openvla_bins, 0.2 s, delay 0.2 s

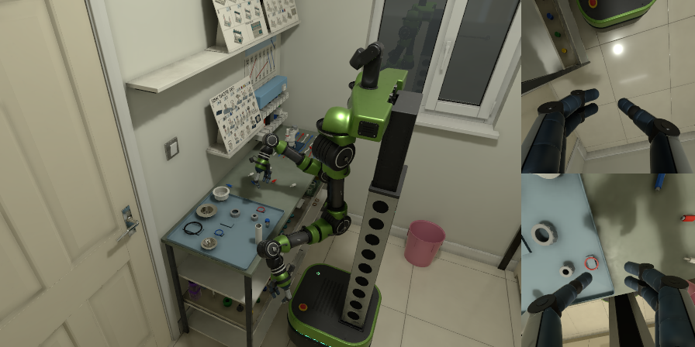R 8 49 1812, 0 82 57, 58 -46 67, 45, tips 0 -31 145, 12 31 146, -12 30 147. L 80 510 1421, 0 83 55, 68 40 -61, 26, tips 0 22 146, 12 -21 146, -12 -21 146. Base. Camera 1980, 0 -83 -56

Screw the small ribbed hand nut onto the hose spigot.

119 164 122 129 119 121 91 128 128 128 128 128 128 128 128 128 128 128 128 128 128 128 53 128 128 128 128 128 128 128 128 128 128 128 128
